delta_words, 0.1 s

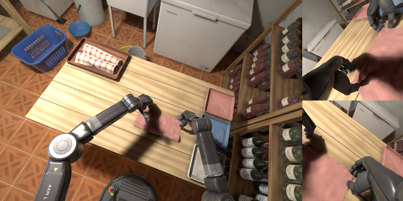R 261 833 209, -20 96 -19, 24 24 94, 24, tips 15 27 124, 21 67 125, 4 66 125, -12 67 122, -27 69 109. L 44 834 291, -3 100 -6, -73 -6 -68, 40, tips 14 -19 125, 21 -74 126, 4 -74 125, -13 -75 122, -27 -77 109. Base. Camera 858, 9 92 38, 100 -9 0

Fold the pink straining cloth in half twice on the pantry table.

R right 1 away 3 tipaway 3 tipright 2 open 1t500500500i500500500m500500500r500500500l500499500 L right 0 open 1t500501500i500500500m500500500r500500500l500500500 B500500500
